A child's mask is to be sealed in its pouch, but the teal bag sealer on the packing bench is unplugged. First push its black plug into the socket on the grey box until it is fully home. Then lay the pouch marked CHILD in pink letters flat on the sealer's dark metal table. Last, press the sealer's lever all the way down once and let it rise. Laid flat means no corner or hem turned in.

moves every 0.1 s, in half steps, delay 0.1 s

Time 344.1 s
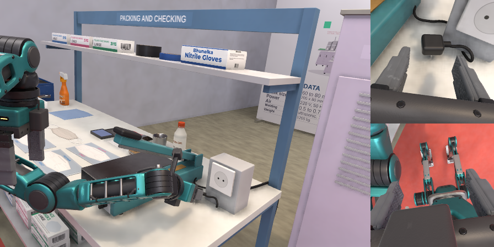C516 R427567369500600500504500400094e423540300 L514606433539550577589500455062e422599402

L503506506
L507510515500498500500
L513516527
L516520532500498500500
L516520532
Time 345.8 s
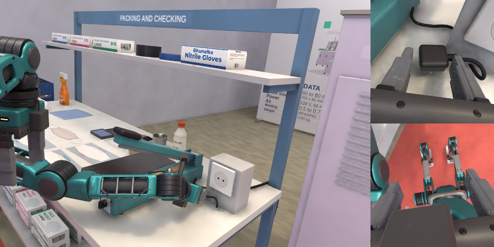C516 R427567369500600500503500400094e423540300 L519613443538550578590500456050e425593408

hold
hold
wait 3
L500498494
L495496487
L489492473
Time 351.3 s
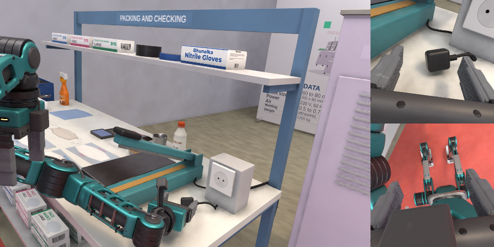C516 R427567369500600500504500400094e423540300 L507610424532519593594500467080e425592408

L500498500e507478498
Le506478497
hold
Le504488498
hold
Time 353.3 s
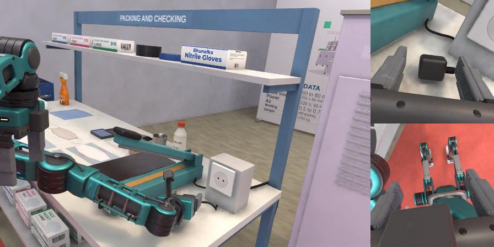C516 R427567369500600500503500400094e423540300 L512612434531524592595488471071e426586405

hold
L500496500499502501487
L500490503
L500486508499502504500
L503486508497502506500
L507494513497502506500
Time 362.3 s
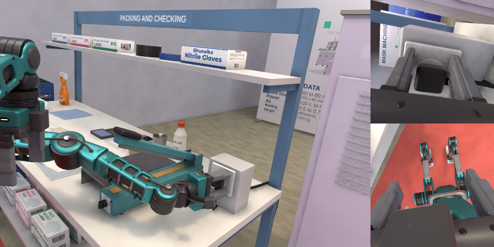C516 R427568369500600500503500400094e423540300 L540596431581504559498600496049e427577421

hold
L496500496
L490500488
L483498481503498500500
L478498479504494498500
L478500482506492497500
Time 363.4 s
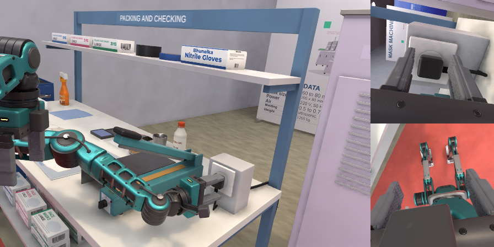C516 R427567369500600500503500400094e423540300 L534596425578500563500600500049e427576421

L500500500
hold
hold
hold
hold
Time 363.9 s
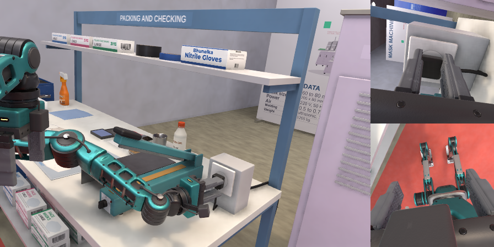C516 R427567369500600500503500400094e423540300 L534596425578500563500600500024e427576421

hold
L497500506500496500500
L493500510500494500500
L493502510500494500500
L493500510500494500500
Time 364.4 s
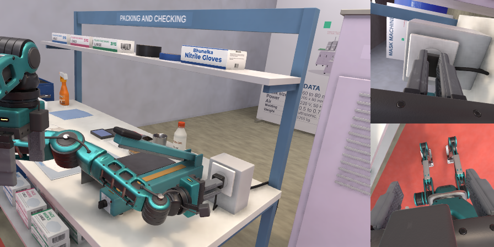C516 R427568369500600500503500400094e423540300 L533596426576500565500600500016e427576421

L494500506
hold
hold
hold
L503500503500500500494
L507500507
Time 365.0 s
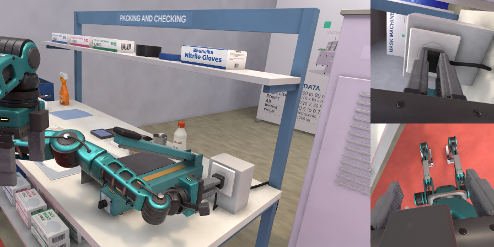C516 R427567369500600500503500400094e423540300 L532596428574500567500600500016e427576422

L512500511
L513500515
L519500521
L526500528
L529500533
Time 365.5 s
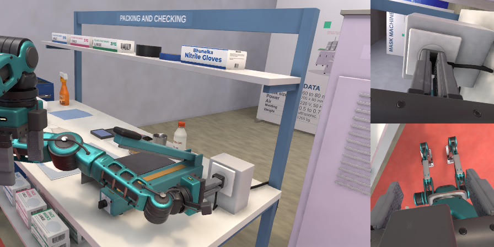C516 R426567368501600500503500400094e423540300 L533596429574500567500600500010e427578419

L532500536
hold
hold
L507510504499500501500
hold
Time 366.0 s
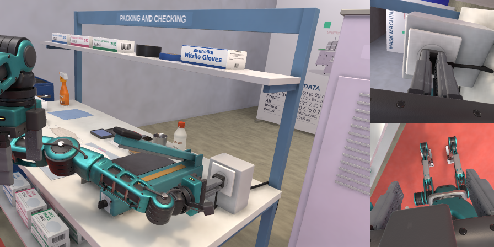C516 R426567368501600501503501400094e423540300 L534596429572500569500600500010e427580416

hold
hold
hold
L504500504
L502500504
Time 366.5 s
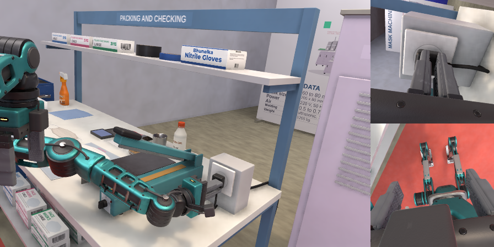C516 R427567369500600500503500400094e423540300 L534598429572501569499600500011e427580416

L500500503
L500498503500502500497
L499496501501506499500
L497494500501508499500
L497490500501510499500
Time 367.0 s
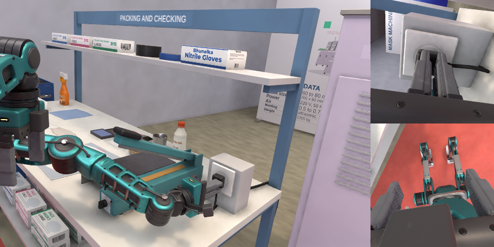C516 R427568369500600500503500400094e423540300 L534597429574501568499600500009e427578419

L500490500499510499500
L504496504499508499500
L509496508500504500500
L516496518
L522494526
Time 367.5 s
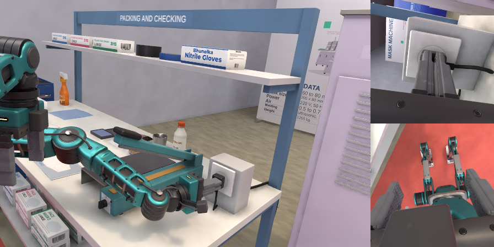C516 R427567369500600500503500400094e423540300 L533596429578500562500600500005e427575425

L529494536
L535492544
L539492549
L507510504499500501500
hold
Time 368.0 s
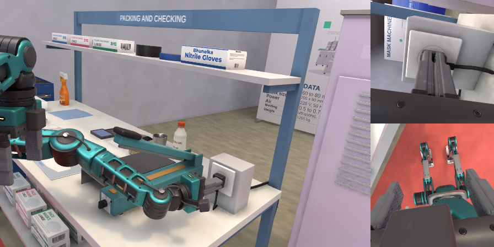C516 R426567368501600501503501400094e423540300 L534596430577501564499600499005e427577423

hold
hold
hold
L497502494
L490502488499500499539
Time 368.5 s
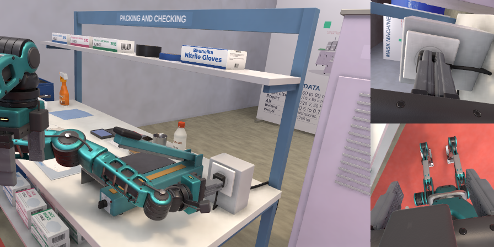C516 R427567369500600500504500400094e423540300 L534597429577502563499600499005e427576424

L480498478491496495500
L471494472483492489500
L468490470471486484500
L465488470463480481500
L465488470460480478500
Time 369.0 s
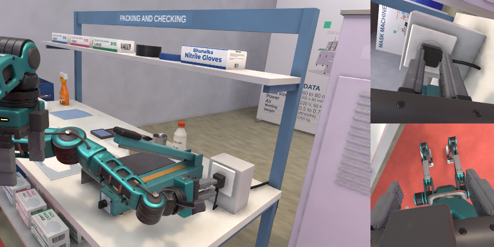C516 R427568369500600500503500400094e423540300 L529596424574505568507599486029e427575424

L468490472463482478500
L478494479473486485500
L486496486483490492500
L493498496491494495500
hold
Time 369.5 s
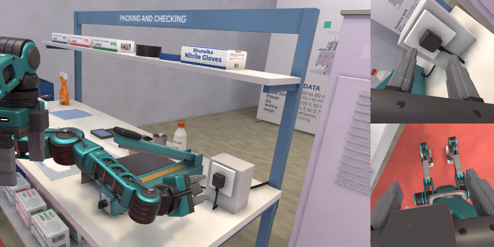C516 R427568369500600500503500400094e423540300 L521593417564515575526588460044e427574419

hold
hold
R500496500 L500498500
R500488500e500488500 L500488500e500484500
R500476500e500474500 L500474500e500470500
R500464500e500464500 L499462499e500460500
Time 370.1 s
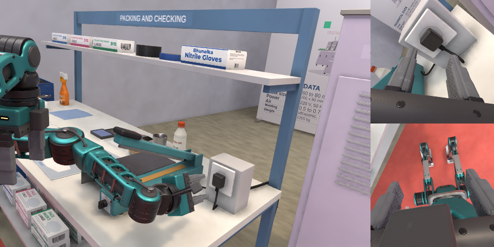C516 R427566369500600500503500400094e423539300 L521592417564515575527587460044e427572419

R500454500e499458501 L500454500e500456500
R500450500e497456503 L500450500e500456500
R499458501e499460501 L500458500e500460500
R500464500e500462500 L500464500e500462500
R500462500e500462500 L500462500e500462500
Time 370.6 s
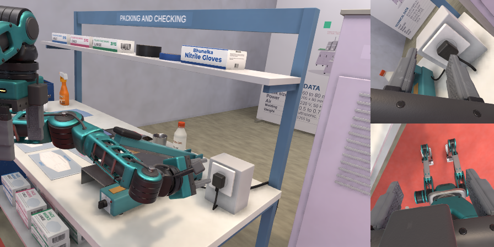C516 R427554369500600500504500400094e422528301 L521580417564515575527587460044e427561419

R500462500e500464500 L500464500e500464500
R500466500e501464499 L500466500e500466500
R500462500e501462499 L500462500e500462500
R500460500e500460500 L500458500e500458500
R500462500e500462500 L500460500e500460500
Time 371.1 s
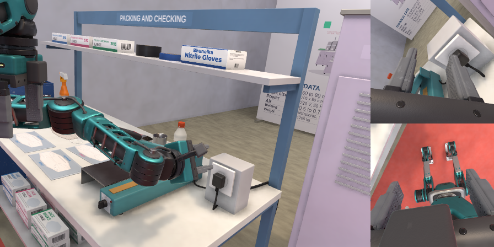C516 R427544369500600500503500400094e423517301 L521570417564515575527587460044e427550419

R500462500e500462500 L500462500e500462500
R500462500e500462500 L500462500e500462500
R500462500e500462500 L500462500e500462500
R500466500e501464499 L500466500e500464500
R500476500e503468497 L500476500e501470499
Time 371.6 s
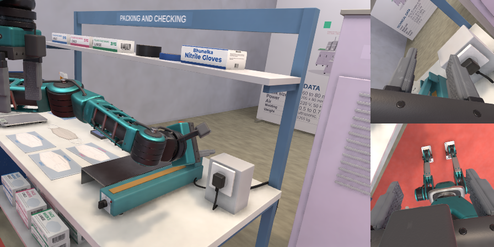C516 R427533369500600500503500400094e422507301 L521559417564515575527587460044e427540419

R500490500e503482497 L500490500e501484499
hold
hold
hold
hold
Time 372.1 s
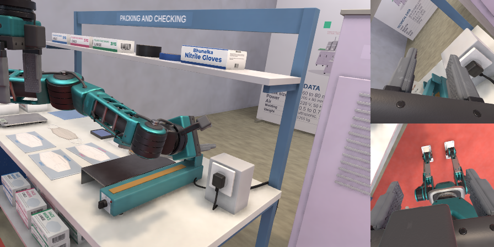C516 R427530369500600500503500400094e423502300 L521556417564515575527587460044e427536419

R500498500 L495492514500500497500
L488484533498500493500
L476474560497500489500
L467466581493502485500
L457464594487504485500
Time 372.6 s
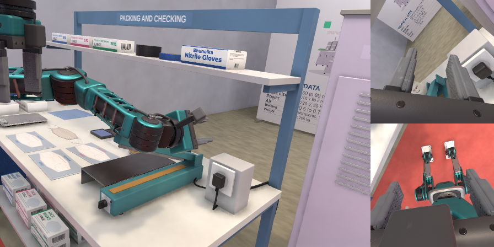C516 R427530369500600500503500400094e423502300 L518553424565513575531586459044e426533429

L450466599483506486500
L444474599478506488500
L439484596473506491500
L432496592469504492500
L427508588466500492500e412500593
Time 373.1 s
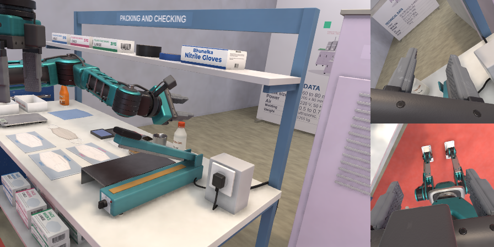C516 R427530369500600500504500400094e423502300 L504545450571517569538572442044e411528462

L421520583462496491500
L416528577456492491500
L414538573453488491500
L414546567449482493500
L417552559445474491500
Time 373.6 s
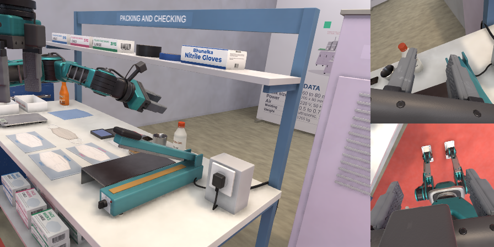C516 R427530369500600500503500400094e423502300 L482551472570536561546542422044e385532484

L421554551445470491500
L425556544446468493500
L432556537446464493500
L438556530447460491500
L444556527449458493500
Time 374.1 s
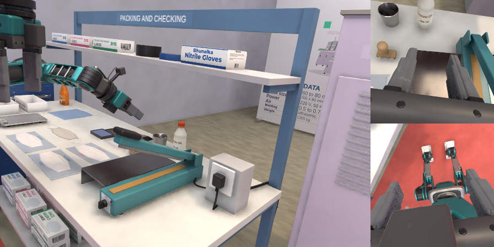C516 R427530369500600500503500400094e423502300 L460566485558561553570496428044e364536491

L448554522452456496500
L451554520455454495500
L455554515455452495500
L459554514456452497500
L462556511459450500500
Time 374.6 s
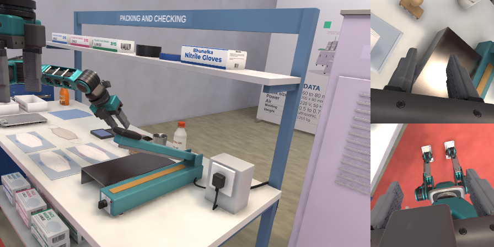C516 R427530369500600500503500400094e423502300 L446581491542581542590467473044e353537492

L465556508459448502500
L468556505460448504500
L470554505463448507500
L472554504466446509500
L475554501468444511500
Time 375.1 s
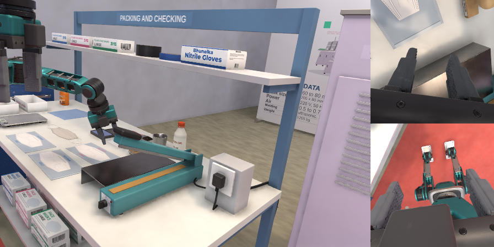C516 R427530369500600500503500400094e423502300 L437597493523594524590470532044e351538492

L476552499471446513500
L477546501476452513500
L483534500483464512500
L492520500490476507500
L496510499494488503500
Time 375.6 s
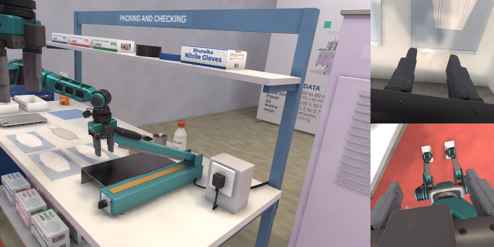C516 R427530369500600500503500400094e423502300 L431610494505600506567492574044e356539492

hold
hold
hold
L501508499499502501497
L501518499497500503500
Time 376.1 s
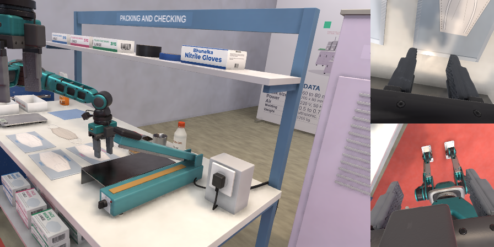C516 R427530369500600500503500400094e423502300 L430611493503600504563495578044e356539492

L501532499496500504507
L501540499496500504500
L501536499497500503500
L500528500
L500518500
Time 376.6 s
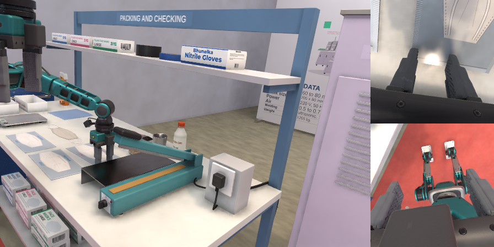C516 R427530369500600500503500400094e423502300 L430620493500600500563500578041e361540492

L501512499
Le504496501
hold
hold
hold
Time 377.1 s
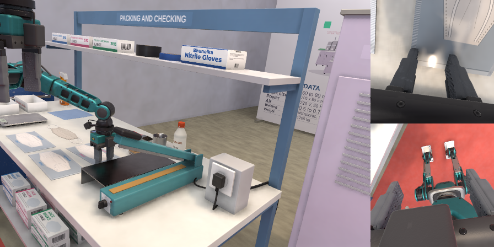C516 R427530369500600500503500400094e423502300 L431621493500600501563500578041e362540491

hold
L499508501500500500490
L499506501500500500490
L497506500500500500490
L499506501500500500490
L499506501500500500490
L499506501500500500490
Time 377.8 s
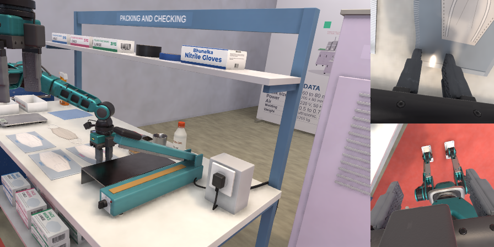C516 R427530369500600500503500400094e423502300 L431621493500600500563500578032e362540491

L499508501500500500490
L499508501500500500490
L499508501500500500493
L499508501500500500494
hold
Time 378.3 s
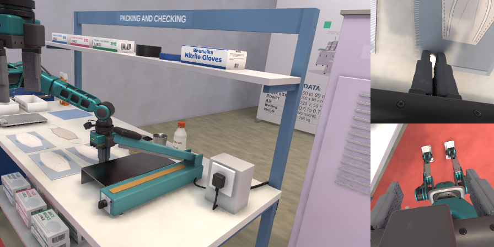C516 R427530369500600500503500400094e423502300 L431621493501600500563500578006e361540491

L499508501500500500495
hold
hold
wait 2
L499506501501498501500
L499506501501490501500
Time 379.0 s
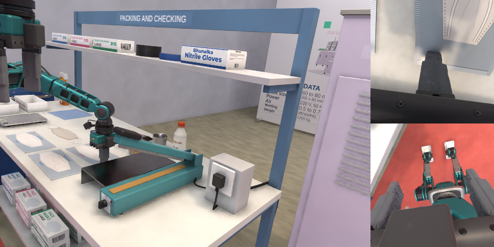C516 R427530369500600500503500400094e423502300 L431621493501600500563499578000e361540491

L499508501500480500500
L499506501499474501500
L497506500499476501500
L497508500500486500500
hold
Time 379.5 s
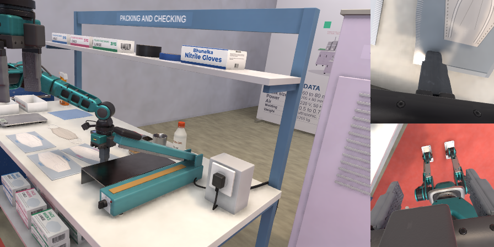C516 R427530369500600500503500400094e423502300 L431621493500600500549500587000e362540491

hold
hold
L499500501
L497494503499500501540
L503486508500500500540
L510482515500502500540
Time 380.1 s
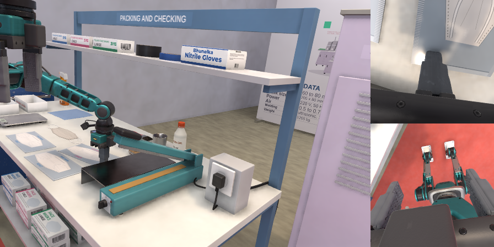C516 R427530369500600500503500400094e423502300 L430620493500600500547500588003e361540491

L515484517500504500540
L515490517500504500540
L509494511
L504498504500502500500
hold
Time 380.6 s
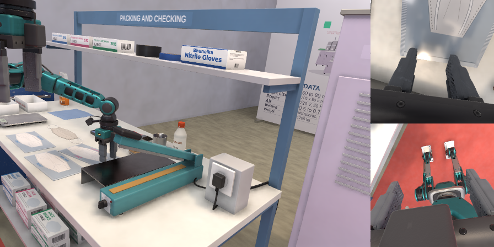C516 R427530369500600500503500400094e423502300 L433617497500600500549500587048e363540491

hold
hold
L497508500500498500500
L494516500
L496522499500498500500
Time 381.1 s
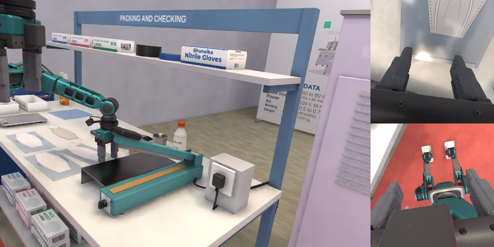C516 R427530369500600500503500400094e423502300 L433618497500600500549500587057e363540491

L499524499
L500520500
L499518501
hold
hold
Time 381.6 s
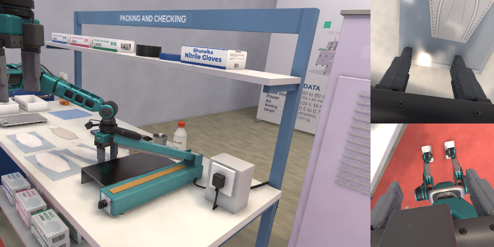C516 R427530368500600501503500400094e423502300 L433621497500600500549500587057e364541491

L499518501500500500490
L499518501500500500490
L499518501500500500490
hold
L497518500499500501490
L497518500499500501490
L496518502501500501490
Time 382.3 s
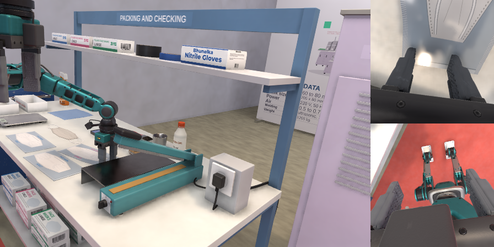C516 R427530368500600500503500400094e423502300 L433621497500600500548500588047e364541491

L496518502501500501490
L497518503499500501490
L497518503499500501490
L496518502500500500490
L496518502500502500490
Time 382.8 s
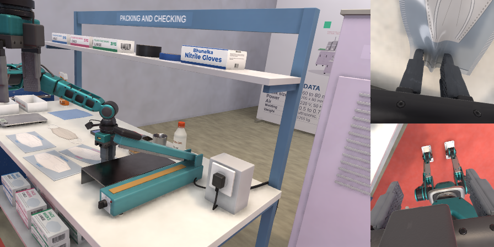C516 R427530368500600500503500400094e423502300 L433621497500600500548500588027e364541491

L496518502500502503490
L497518503500500503491
L497518503500500500494
L496518502500500500495
hold
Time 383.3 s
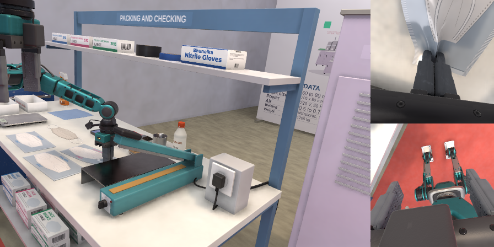C516 R427530368500600500503500400094e423502300 L433621497501600500549499587005e364541491

hold
hold
L496518502499500501490
hold
hold
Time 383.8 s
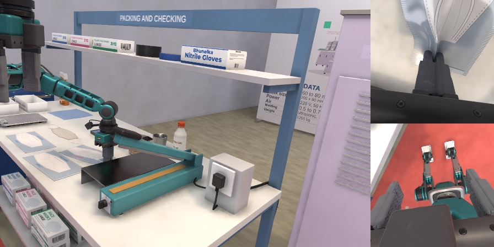C516 R427530368500600500503500400094e423502300 L433621497501600500548499587003e364541491

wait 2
L496514502
L496506502
L497492500
L500472500
L501448499501500501500
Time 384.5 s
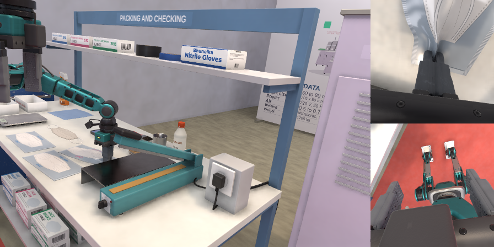C516 R427530369500600500503500400094e423502300 L433620497500600500548500587003e364541491

L500432500503500503500
L500420500504502501500
L499412499506502503500
L499406499506502503500
L500404497506504503500
